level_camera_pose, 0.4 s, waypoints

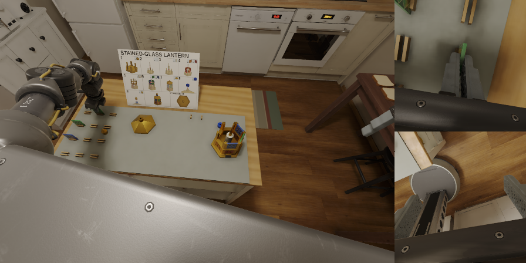R 456 317 177, 0 100 0, 97 0 -26, 110. L -552 693 556, -41 91 4, 9 -1 100, 5. Base. Head 15 59. Camera 750, 0 86 51, 100 0 0
R614579294500600500597500474110 L362673389459591504509499600005 B500500500 E500500

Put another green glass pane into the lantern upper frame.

L362672389459591504509500600000 E499500
